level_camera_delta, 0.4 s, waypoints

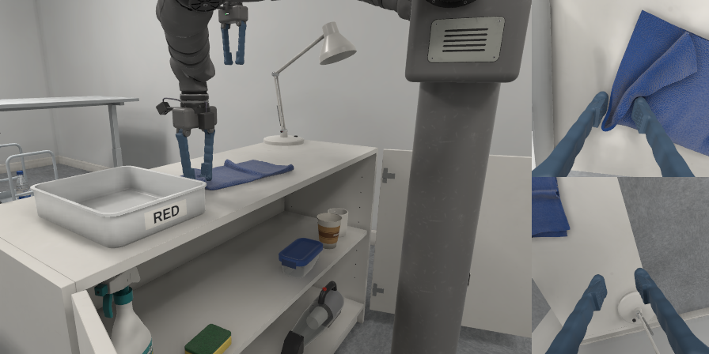R -107 -61 1276, 0 100 0, -73 0 69, 40. L -159 223 831, 0 100 0, 58 0 81, 34. Camera 1035, 0 26 97, 100 0 0

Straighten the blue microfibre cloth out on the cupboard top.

R500500500 L495436496500500500500
